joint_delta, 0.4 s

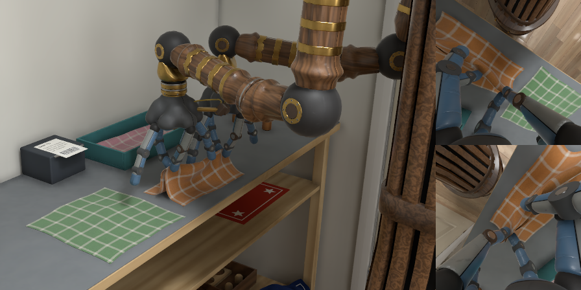R joints -41 5 10 92 1 -98 34, 491 18 66, -4 1 -100, 100 -5 -4, 0, tips 0 -7 181, 116 0 177, 0 12 181, -118 0 176. L joints -32 -7 24 105 3 -101 3, 478 208 80, -4 0 -100, -99 10 4, 0, tips 0 -6 176, 116 0 177, 0 -22 174, -117 0 177. Torso joints 609. Base. Camera -531 1216 700, 61 -70 -37, -75 -67 3

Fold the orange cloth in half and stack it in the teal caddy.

R501503499516499478500500t500535473i500500500m500452459r502500501 Lt500475481i501500500m500532478 B500500500
